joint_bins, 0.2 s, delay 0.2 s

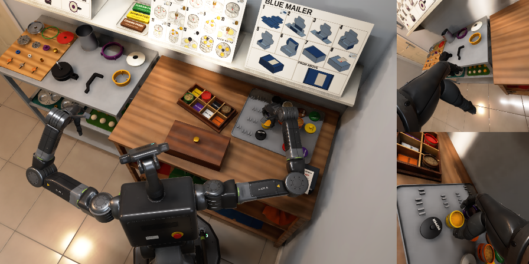R joints 81 94 -55 90 100 -66 -13, 478 -553 71, 0 0 -100, 99 17 0, 61, tips 15 9 125, 23 84 126, 6 84 125, -10 40 66, -22 39 60. L joints 97 58 -31 110 75 -115 38, 479 327 229, 0 0 -100, -100 0 0, 96, tips 15 12 123, 21 -106 124, 4 -106 125, -13 -107 122, -28 -104 102. Torso joints 129. Base. Camera -338 -150 1471, 49 -3 -87, -11 -99 -3

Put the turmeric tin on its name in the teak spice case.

128 128 128 128 128 128 128 163 128 128 128 128 128 128 128 128 128 128 128 128 128 128 128 128 128 128 128 128 128 128 255 128 128 128 128 128 128 128 128 128 128 128 128 128 128 128 128 128 128 128
